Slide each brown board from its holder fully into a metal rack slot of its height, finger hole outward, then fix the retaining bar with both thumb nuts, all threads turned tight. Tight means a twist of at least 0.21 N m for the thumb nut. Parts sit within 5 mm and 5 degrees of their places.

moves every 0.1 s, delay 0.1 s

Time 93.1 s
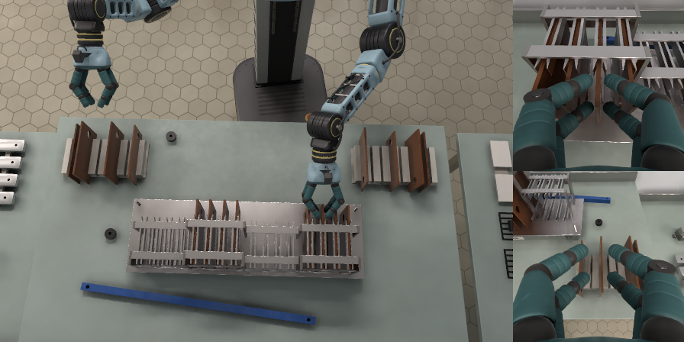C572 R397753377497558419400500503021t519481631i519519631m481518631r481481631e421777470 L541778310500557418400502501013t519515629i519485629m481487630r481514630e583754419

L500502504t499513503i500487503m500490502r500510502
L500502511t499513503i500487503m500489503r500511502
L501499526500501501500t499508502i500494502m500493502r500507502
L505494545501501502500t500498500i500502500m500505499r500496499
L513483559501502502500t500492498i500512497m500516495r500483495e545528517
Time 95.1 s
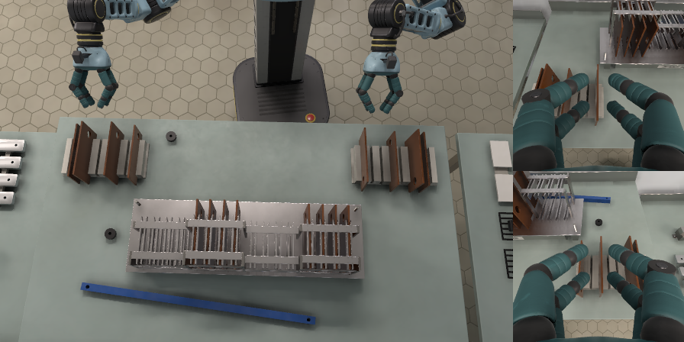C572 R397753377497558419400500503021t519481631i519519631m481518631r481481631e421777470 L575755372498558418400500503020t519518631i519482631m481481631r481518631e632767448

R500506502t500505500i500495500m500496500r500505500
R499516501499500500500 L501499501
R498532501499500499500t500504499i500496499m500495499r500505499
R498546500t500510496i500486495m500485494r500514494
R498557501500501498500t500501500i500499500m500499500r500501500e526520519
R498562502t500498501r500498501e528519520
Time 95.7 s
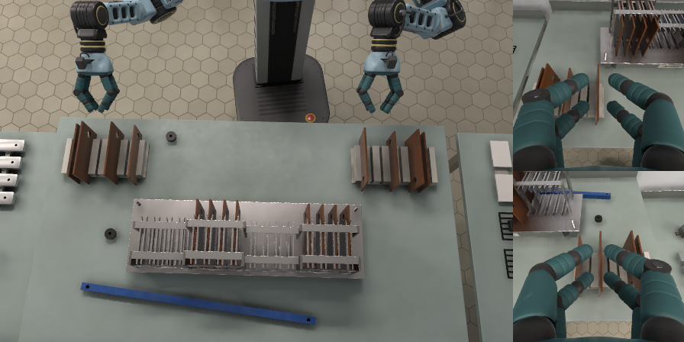C572 R396764376498557418400501503003t519490629i519509629m481509629r481491629e428782474 L576754372498558418400500503020t519518631i519482631m481481631r481518631e632766447

R498559502500502498500e526516517
R499553500
R499544499
R499535499
R500527500
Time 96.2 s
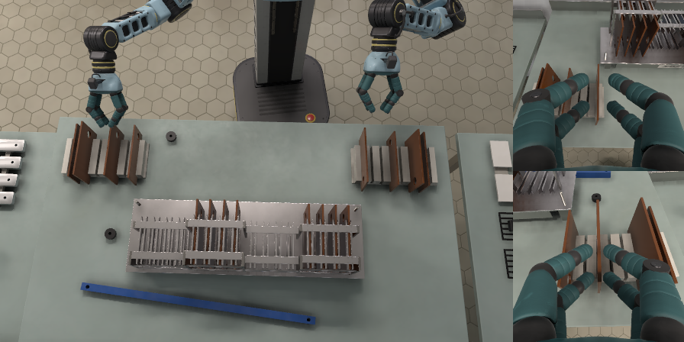C572 R395787376498558418400504505011t519486631i519513631m481513631r481487631e436788479 L576754372498558418400500503020t519518631i519482631m481481631r481518631e632766447

R500521500
R501513500
R501507501
hold
R500500501499500500500
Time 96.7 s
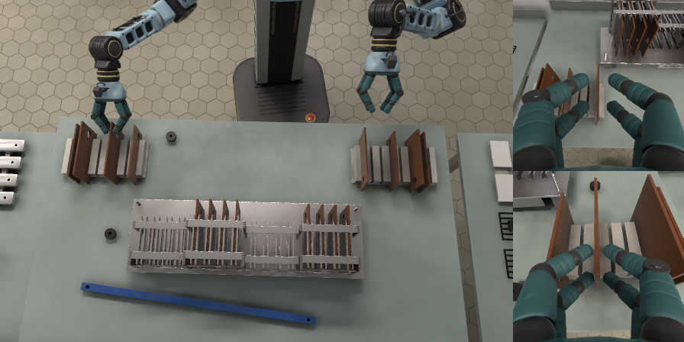C572 R395794376498558418400503505011t519486631i519513631m481513631r481487631e438789480 L576754372498558418400500503020t519518631i519482631m481481631r481518631e632766448

R500499501
hold
hold
Rt500505500i500496500m500495500r500504500 Lt500498500i500505499m500504499r500495499
Lt500489496i500517493m500517493r500483493
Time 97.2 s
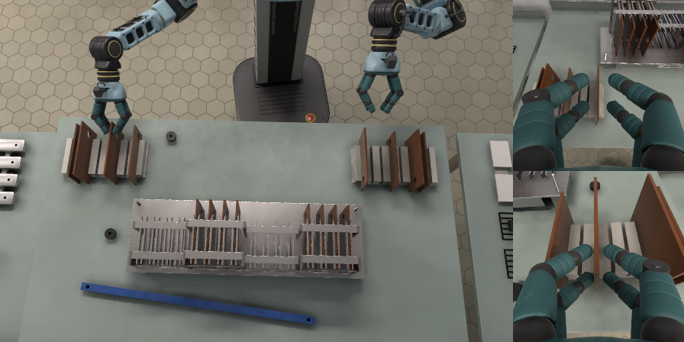C572 R395794376498557418400504505010t519487631i519513631m481513631r481487631e438789480 L576754372498558418400500503019t519518631i519482631m481482631r481518631e632766448

Rt500505500i500496500m500495500r500505500 Lt500496499i500506498m500506498r500493498
Rt500501500i500496500m500495500r500500501 Lt500488495i500518492m500518492r500482492
Ri500496500m500495500r500499500 Lt500501501i500500501m500500501r500500501
Rt500502499i500499500m500499499r500502499 Lt500493498i500510496m500510496r500490496
Rt500512494i500487493m500485492r500518491 Lt500503502i500497503m500498502r500502502
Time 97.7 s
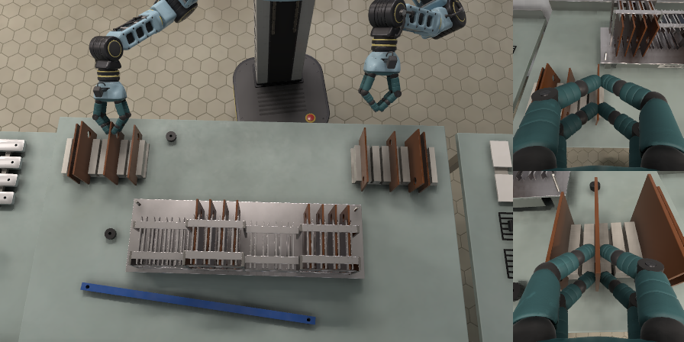C572 R395794376498557418400504505003t519489632i519508631m481508632r481489631e438789480 L576754372498558418400500503000t519509629i519495627m481493628r481506628e632766448

Rt500522488i500474483m500473482r500531481 Lt500505502i500491504m500493503r500508503
Rt500527484i500465474m500464473r500538473 Lm500493503r500508503
Rm500465473
R501496502500500502500t500525485r500535474 L501503502t500501501
R502492502500500505500t500524485 L502510502
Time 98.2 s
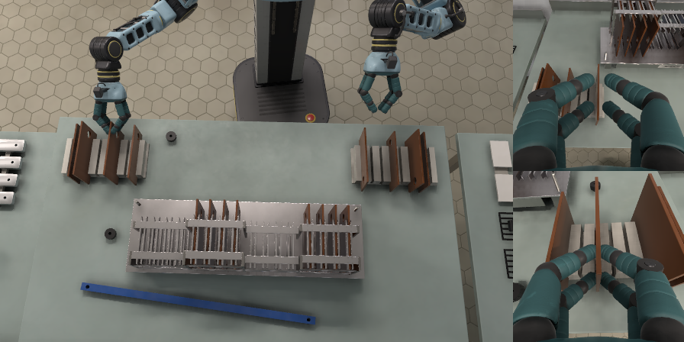C572 R395794375498557418400503505000t519493630i519507630m481506630r481492630e438789480 L576755372498558418400500503011t519514631i519487631m481487631r481513631e632767448

R502482499500500506500 L502523501
R500470494 L503538500
R498456483 L504550500e510511530
R498446471 L505556500e510510532
R503445465 L505551500e509508528
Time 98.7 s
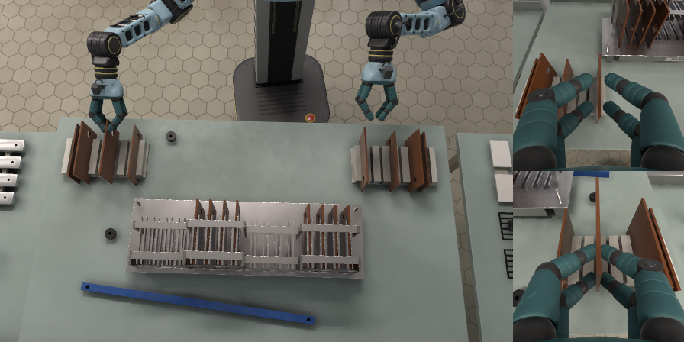C572 R395781371495557418400498505000t519493630i519507630m481506630r481492630e432786474 L577770372498558418400500502011t519514631i519487631m481486631r481514631e635770457

R514453467 L504541500e505506521
R533466474 L503526500
R557482481 L502514501
R571501487e512509497
R574519490
